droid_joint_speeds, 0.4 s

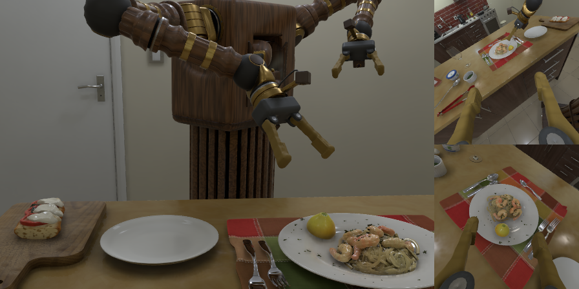R joints 112 76 46 123 28 52 86, 504 -396 147, 73 -15 -67, -20 -98 0, 100. L joints 141 47 31 141 -26 10 123, 383 69 275, 37 -79 -49, -92 -37 -9, 100. Torso joints 527. Camera 908 -1105 339, -64 74 -21, 75 66 0

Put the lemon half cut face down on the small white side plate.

[-0.36, -0.25, 0.00, -0.33, -0.33, -0.21, 0.38, 0.26, 0.00, 0.00, 0.00, 0.00, 0.00, 0.00, 0.00, 0.00, 0.000]
